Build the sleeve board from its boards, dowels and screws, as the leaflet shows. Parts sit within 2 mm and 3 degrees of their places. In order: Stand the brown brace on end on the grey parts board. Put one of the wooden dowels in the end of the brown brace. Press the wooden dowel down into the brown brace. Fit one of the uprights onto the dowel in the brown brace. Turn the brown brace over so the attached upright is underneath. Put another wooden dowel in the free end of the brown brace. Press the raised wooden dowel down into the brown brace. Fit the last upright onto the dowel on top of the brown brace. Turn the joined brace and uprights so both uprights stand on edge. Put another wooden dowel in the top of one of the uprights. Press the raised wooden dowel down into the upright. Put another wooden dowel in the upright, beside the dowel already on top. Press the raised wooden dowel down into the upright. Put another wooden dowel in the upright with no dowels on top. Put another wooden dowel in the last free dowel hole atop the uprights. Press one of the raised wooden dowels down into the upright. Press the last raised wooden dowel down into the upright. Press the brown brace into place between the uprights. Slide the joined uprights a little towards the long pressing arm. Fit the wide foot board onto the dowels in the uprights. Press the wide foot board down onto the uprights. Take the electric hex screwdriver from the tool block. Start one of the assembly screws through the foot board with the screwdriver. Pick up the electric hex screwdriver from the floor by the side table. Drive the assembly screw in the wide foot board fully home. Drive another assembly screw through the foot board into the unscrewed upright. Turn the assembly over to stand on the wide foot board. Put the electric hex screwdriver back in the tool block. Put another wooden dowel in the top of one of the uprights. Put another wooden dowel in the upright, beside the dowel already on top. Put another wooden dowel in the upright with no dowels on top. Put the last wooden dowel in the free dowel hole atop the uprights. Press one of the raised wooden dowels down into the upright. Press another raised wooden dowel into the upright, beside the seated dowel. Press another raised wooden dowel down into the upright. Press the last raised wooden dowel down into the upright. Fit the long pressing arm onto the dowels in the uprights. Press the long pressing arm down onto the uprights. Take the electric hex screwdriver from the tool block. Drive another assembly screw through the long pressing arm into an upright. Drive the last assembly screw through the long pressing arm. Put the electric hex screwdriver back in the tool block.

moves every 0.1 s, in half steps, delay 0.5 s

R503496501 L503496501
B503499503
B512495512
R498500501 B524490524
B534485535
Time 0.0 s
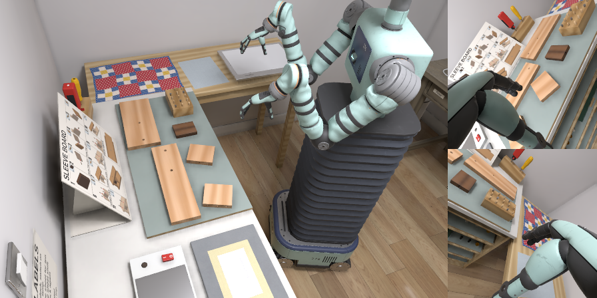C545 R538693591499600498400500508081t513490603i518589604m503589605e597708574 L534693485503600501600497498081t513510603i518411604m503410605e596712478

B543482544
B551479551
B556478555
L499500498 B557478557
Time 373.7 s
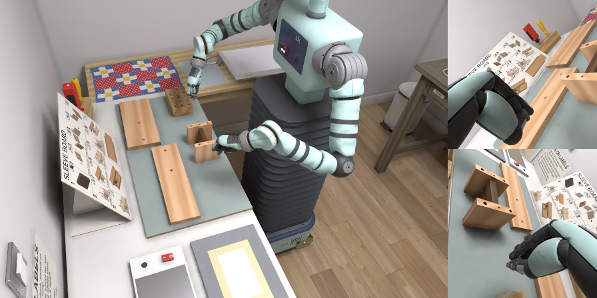C545 R477717537502600498454499411000t513534604i520542605m505546605e500691626 L503712457472595515595530490000t517463568i515460604m505463563e604712446

R539498419
R540498418
R540498421
R533504430
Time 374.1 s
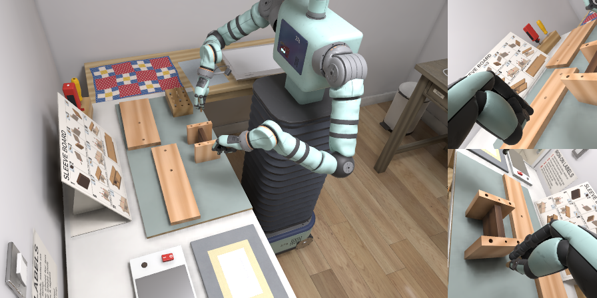C545 R485717519502600499454500411000t513534604i520542605m505546605e497696607 L503712457472595515595530490000t517463568i515460604m505463563e604712446

R527512443
R517512462
R509510481
R506504494
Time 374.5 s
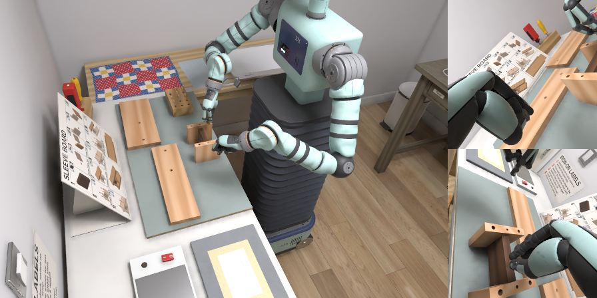C545 R494717500502600499455500411000t513534604i520542605m505546605e497696588 L503712457472595515595530490000t517463568i515460604m505463563e604712446

hold
hold
hold
hold
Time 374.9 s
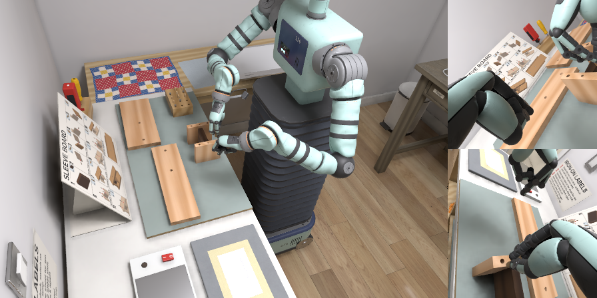C545 R499720488502600499454500411000t513534604i520542605m505546605e500697579 L503712457472595515595530490000t517463568i515460604m505463563e604712446

hold
R499496503
R498496504
hold
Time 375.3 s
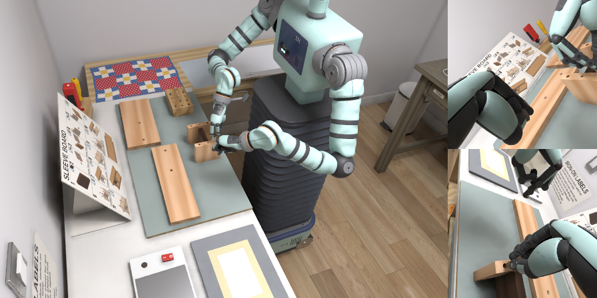C545 R499721488502600499455500411000t513534604i520542605m505546605e500697578 L503712457472595515595530490000t517463568i515460604m505463563e604712446

hold
R502498503
hold
R504500502
R503502501
R503504501
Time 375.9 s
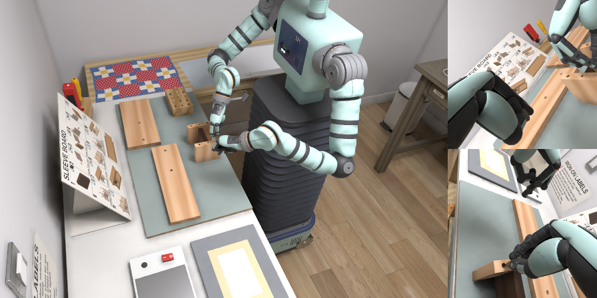C545 R499721488502600499455500411000t513534604i520542605m505546605e500697579 L503712457472595515595530490000t517463568i515460604m505463563e604712446

R503506501
R503506501
R501504502
R501502502
R502502503
R502502503
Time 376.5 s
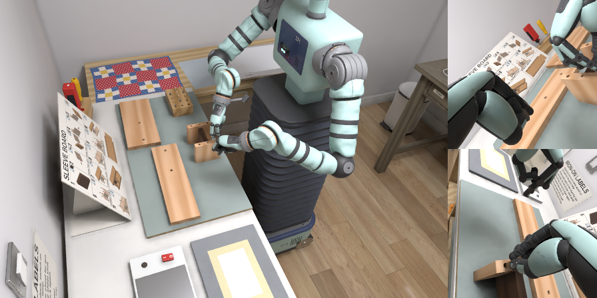C545 R499722488502600499455500411000t513534604i520542605m505546605e500697579 L503712457472595515595530490000t517463568i515460604m505463563e604712446

R501502502
hold
hold
hold
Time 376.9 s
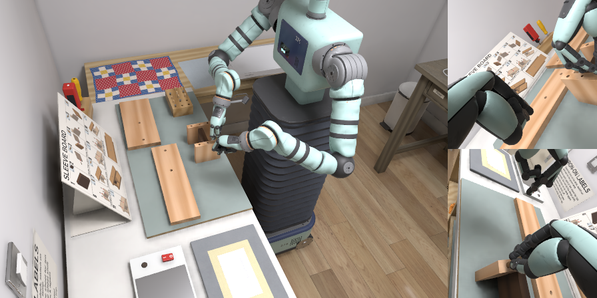C545 R499723487502600499455500411000t513534604i520542605m505546605e501698579 L503712457472595515595530490000t517463568i515460604m505463563e604712446

hold
hold
hold
hold
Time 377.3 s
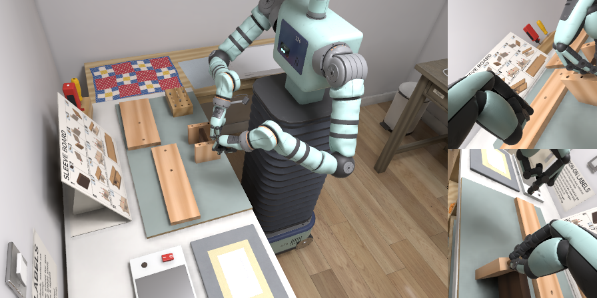C545 R499724488502600499455500411000t513534604i520542605m505545605e501698579 L503712457472595515595530490000t517463568i515460604m505463563e604712446

hold
hold
hold
Rt500505498i499498499m500497499
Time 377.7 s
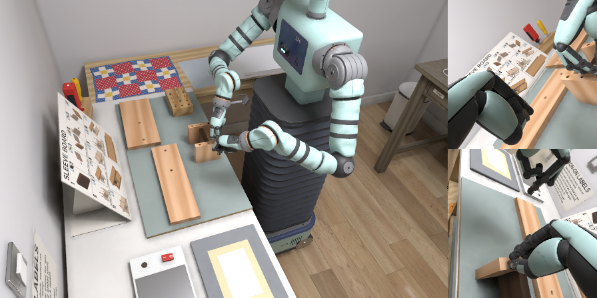C545 R499724487502600499455500411000t513534604i520542605m505545605e501698579 L503712457472595515595530490000t517463568i515460604m505463563e604712446

Rt500503499i500500499m500499500
Rt500497500i501506500m500504500
Rt500492501i501511501m501508501
Rt500491501i501512501m501509501
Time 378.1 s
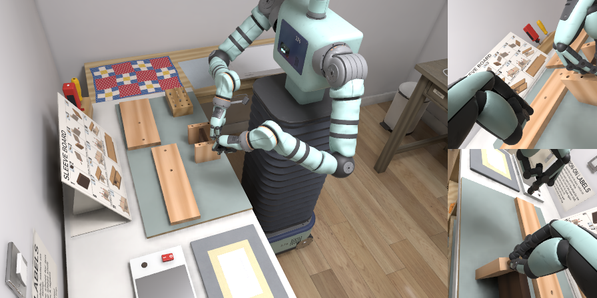C545 R499724487502600499455500411000t513534604i520542605m505545605e501698579 L503712457472595515595530490000t517463568i515460604m505463563e604712446

R502498503t500492500i499509500m501507500
Rt500496500i499504500m500503500
hold
hold
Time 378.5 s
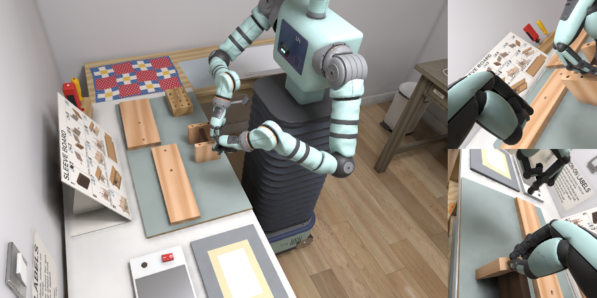C545 R499724487502600499455500411000t513533604i520544605m505547605e501698579 L503712457472595515595530490000t517463568i515460604m505463563e604712446

R501490502i500499500m500499500
R501480502
R496470514
R488462530
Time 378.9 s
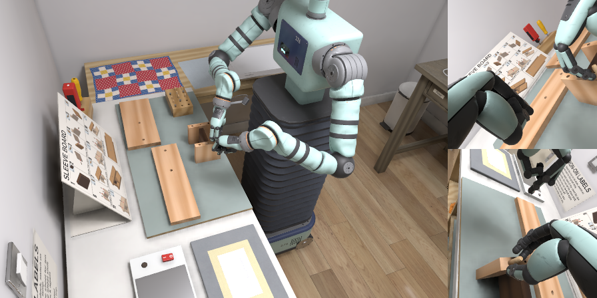C545 R499724487502600499455500411018t513524605i520555605m506555605e501698579 L503712457472595515595530490000t517463568i515460604m505463563e604712446

R478472553 L500496507
R471492573 L501496513
R465502583 L501498525
R465504586 L500498535
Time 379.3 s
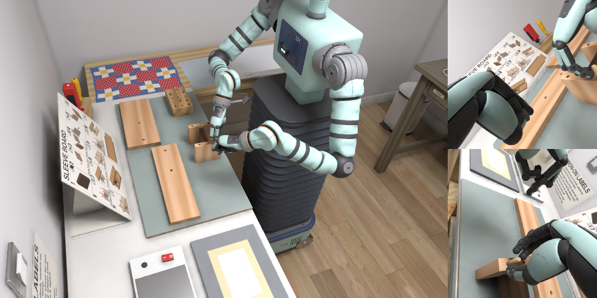C545 R499721488502600499455500411017t513524605i520554605m506554605e500697579 L503712457472595515595530490000t517463568i515460604m505463563e604712446

R466504585e505500583 L499496545e490514527
R466504585 L499498554
R465504586 L499498561
R465504586 L499498566
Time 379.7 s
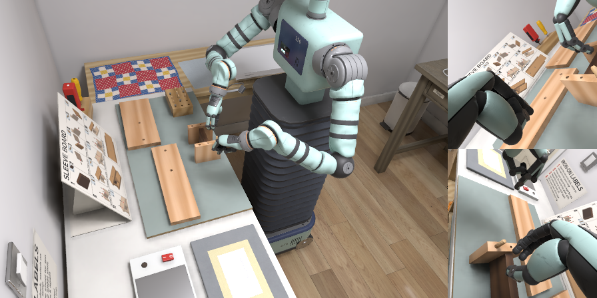C545 R494718500502600498455499411017t513524605i520554605m506554605e497697593 L503712459472595515595530490000t517463568i515460604m505463563e603712447

R466504580 L501498564
R467506578 L501500562e489518544
R465506579 L503506552
R464504581e524478569 L502514536
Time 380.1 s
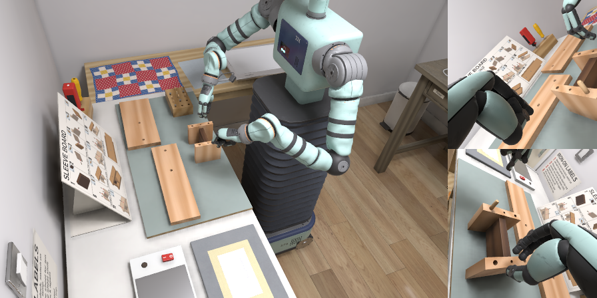C545 R484719521502600498455499411017t513524605i520554605m506554605e498695612 L502712471472595515595530491000t517463568i515460604m505463563e601716453

R466502580 L501514518
R465504579 L501512506
R466514576 L501506502
R469528574
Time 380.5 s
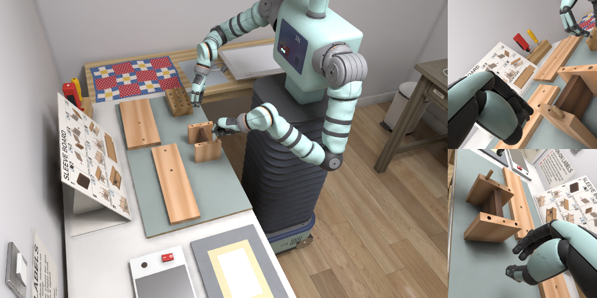C545 R477721537502600498455499411017t513524605i520554605m506554605e502691630 L502713483472595515595530491000t517463568i515460604m505463563e599719462

R477534564
R485536553e529502522
R489528537 L503498498
R494516522
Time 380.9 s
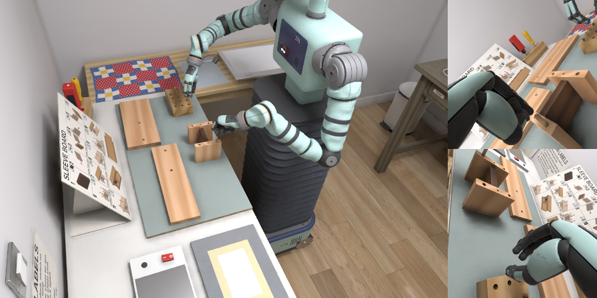C545 R468723557502600498455499411017t513524605i520554605m506554605e508685644 L502716487472595515595530490000t517463568i515460604m505463563e600720464

R497506511
hold
hold
hold
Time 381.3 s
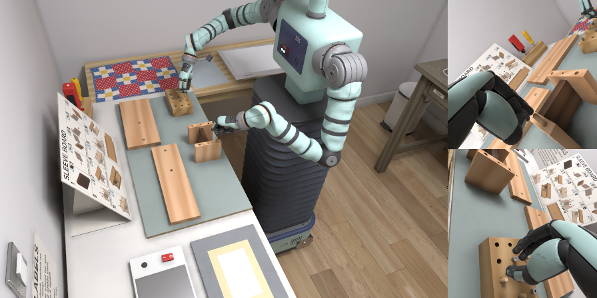C545 R463730568502600498455499411017t513524605i520554605m506554605e514684650 L502716487472595515595530490000t517463568i515460604m505463563e600720464

hold
R503496498
R504496495
R504496495
hold
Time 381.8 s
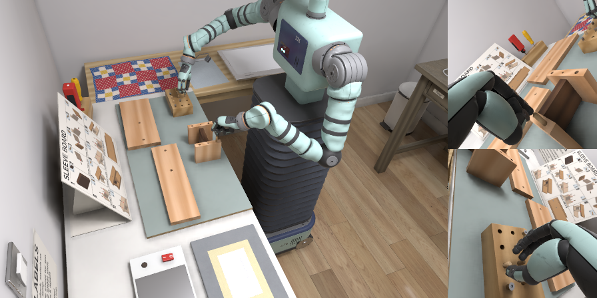C545 R462732571502600499455500411017t513524605i520554605m506554605e515684650 L502717487472595515595530490000t517463568i515460604m505463563e600720464

hold
hold
L502500499
L502506499
L502510499
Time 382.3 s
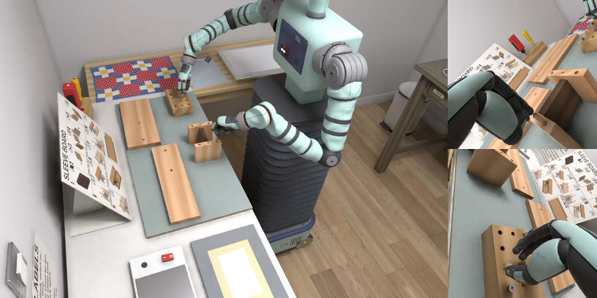C545 R463732570502600499455500411017t513524605i520554605m506554605e515684650 L502717487472595515595530490000t517463568i515460604m505463563e600720464

L502512499
L502510499
L502512499
L502516499
L502518499
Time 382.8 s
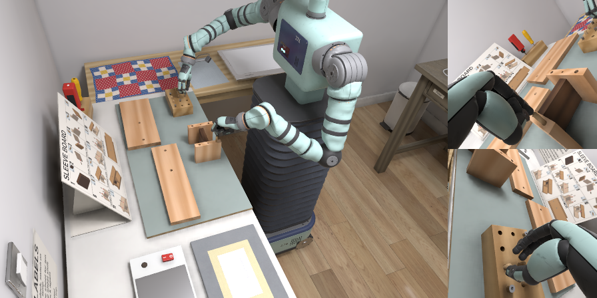C545 R463732570502600499455500411017t513524605i520554605m506554605e515684650 L502718487472595515595530490000t517463568i515460604m505463563e601720465

L500520500
L499522498i500499500
L499522498
L499524498
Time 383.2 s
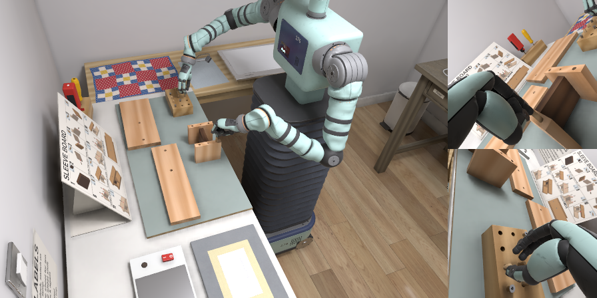C545 R463732570502600499455499411017t513524605i520554605m506554605e515684650 L502720487471595515595530490000t517463568i514460605m505463563e602720465

L499524498
L499524498
L497526499
L496526498
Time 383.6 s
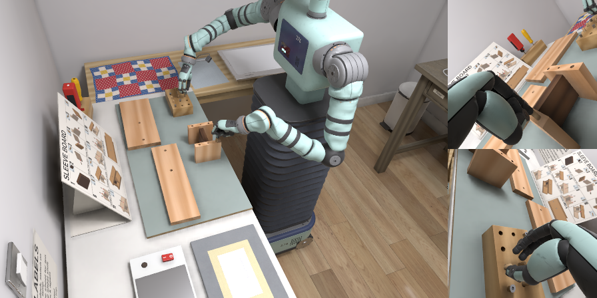C545 R463732570502600498455499411017t513524605i520554605m506554605e515684650 L502721487470594515595531491000t517463568i514459605m505463563e603720465

Li500498501
L498526497
hold
Li499500500
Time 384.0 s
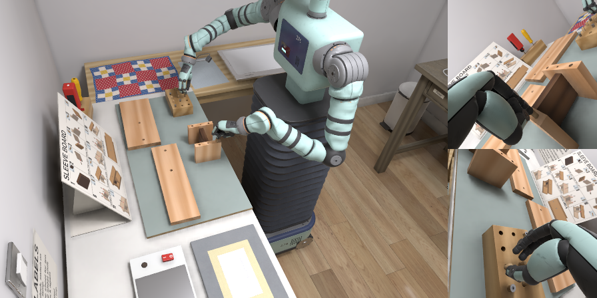C545 R463732570502600498455499411017t513524605i520554605m506554605e515684650 L502722487470594515594531490000t517463568i514459605m505463563e603720465

Li500501499
Li500502499
L494526497i500503499
hold
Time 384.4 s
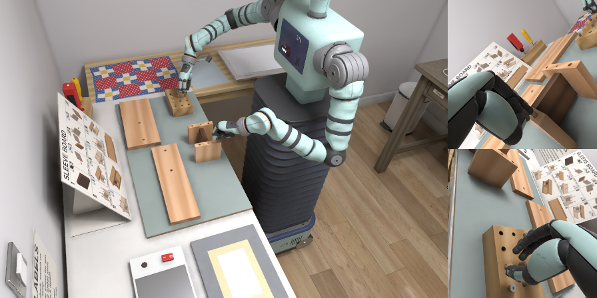C545 R463732570502600498455499411017t513524605i520554605m506554605e515684650 L503722487470594515594532490000t517463568i514458605m505463563e604720465

Li501504499
L494528497i500503499
L491528496i501504499
hold
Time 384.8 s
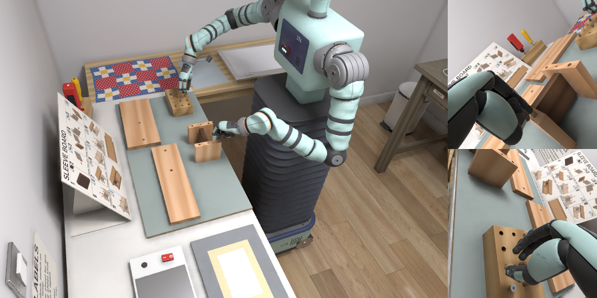C545 R463732570502600498455499411017t513524605i520554605m506554605e515684650 L502722487470594515594532490000t517463568i514457605m505463563e604720465

L494528497
L494530497i500502499
hold
hold
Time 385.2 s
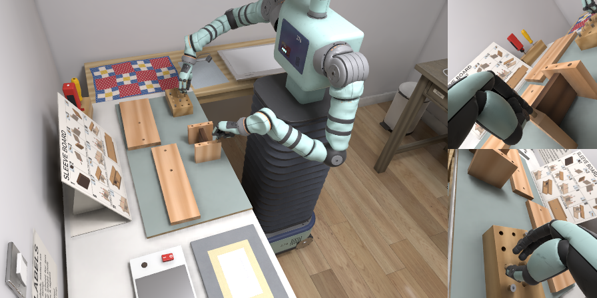C545 R463732570501600498455499411017t513524605i520554605m506554605e515684650 L502722487470594516594532490000t517463568i514459605m505463563e604720465

Li500503499
hold
hold
Li500502499
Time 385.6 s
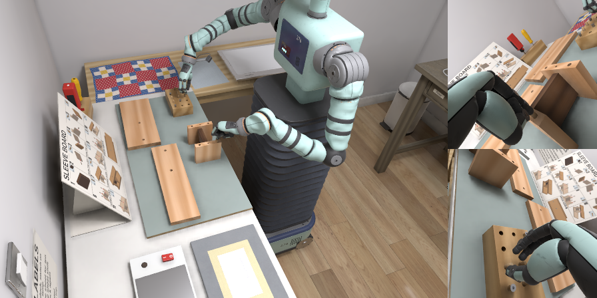C545 R463732570502600498455499411017t513524605i520554605m506554605e515684650 L502722487470594516594532490000t517463568i514460605m505463563e603720465

hold
hold
hold
L500518496
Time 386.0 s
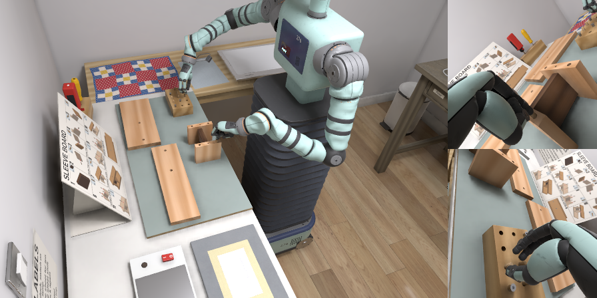C545 R463732570502600498455499411017t513524605i520554605m506554605e515684650 L502723487470594516594532490000t517463568i514460605m505463563e603720465

L500508496i501504498
L498488497
L498468492499500498500
R502498499 L501458478i500503499
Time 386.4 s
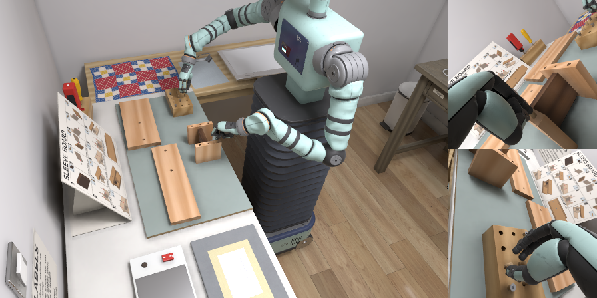C545 R463732570502600498455499411017t513524605i520554605m506554605e515684650 L501723487470594516594531490000t517463568i514459605m505463563e603720465

R503500501 L503460461i500500501
R503504501 L504472447
R503508501 L502484436
R503512501 L502490432i499498501
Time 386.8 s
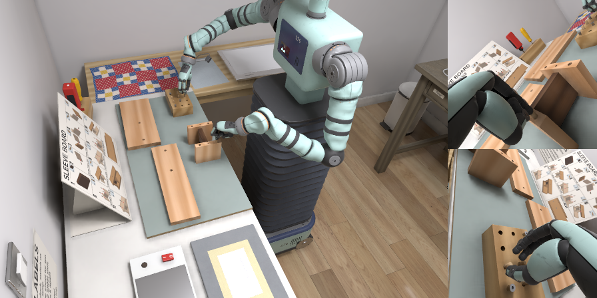C545 R463732570502600499455500411017t513524605i520554605m506554605e515684650 L501721487472595515595530490000t517463568i515462603m505463563e601720464

R501512502 L502492432e509482464
R501512502 L500492440
R503510501 L499492452
R503506501 L501494467
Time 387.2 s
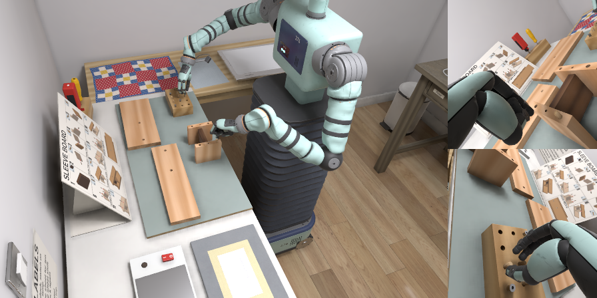C545 R463733570502600498455499411017t513524605i520554605m506554605e515685650 L501714477472595515595530490000t517463568i515462604m505463563e600717455

R503504501 L504498479
L504498491
hold
hold
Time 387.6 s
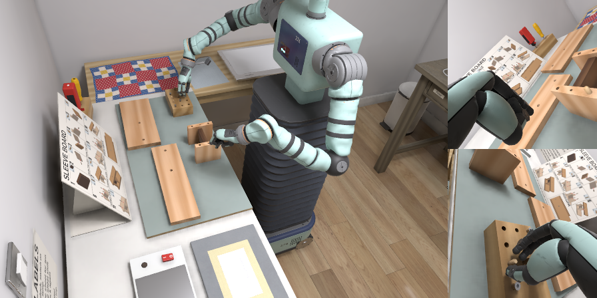C545 R462736570502600499455500411017t513524605i520554605m506554605e516686649 L501713463472595515595530490000t517463568i515461604m505463563e601713447

hold
hold
R501498502
hold
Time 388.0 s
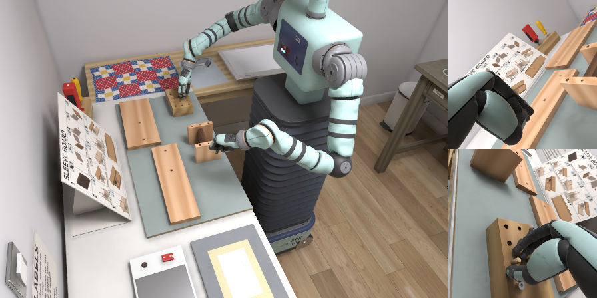C545 R463737570502600499455500411017t513524605i520554605m506554605e516687649 L501713459472595515595530490000t517463568i515461604m505463563e602712446

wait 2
R502498499t500506500i500495500m500495500
R503498498
Rt500506500i500495500m500495500
Rt500506500i500495500m500495500
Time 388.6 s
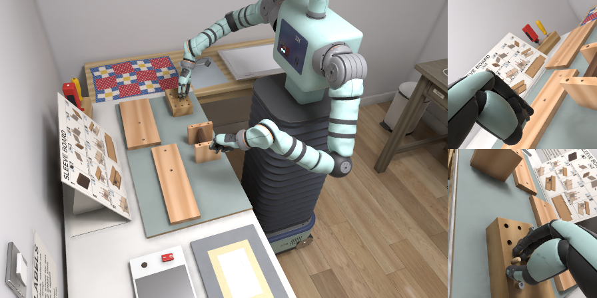C545 R462738571502600499455500411017t513524605i520554605m506554605e516687649 L501713459472595515595530490000t517463568i515461604m505463563e602712446

Rt500505500i500495500m500495500
Rt500506500i500495500m500495500
Rt500502499m500499499
Rt500506498i499498499m499498499
Rt500508497m499497498
